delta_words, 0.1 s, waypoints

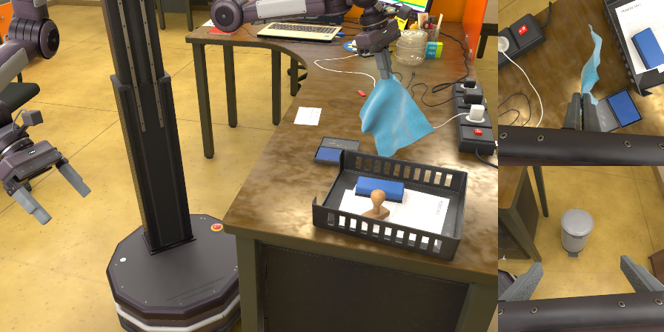R -367 492 667, 62 72 -32, -24 -21 -95, 110. L 333 419 1076, 31 94 -12, -77 17 -62, 2. Camera 1403, -2 54 84, 100 4 0

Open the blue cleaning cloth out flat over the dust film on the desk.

R right 0 tipaway 0 L left 42 up 55 near 10 tipnear 1 cw 1 tipright 2 close 2
